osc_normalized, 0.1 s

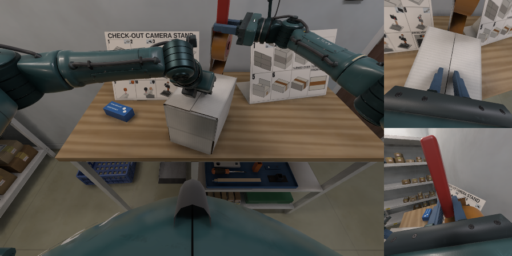R 701 -86 1194, 39 92 0, 91 -38 16, 22. L 547 -27 1054, 62 -26 -74, -39 -92 0, 24. Base. Head 0 48. Camera 108 0 1355, 67 0 -74, 0 -100 0

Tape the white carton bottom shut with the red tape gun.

[-0.006, 0.006, 0.013, 0.000, 0.000, 0.000, 1.00, 0.000, 0.000, 0.000, 0.000, 0.000, 0.000, 0.56, 0.000, 0.000, 0.000, 0.000, 0.000]
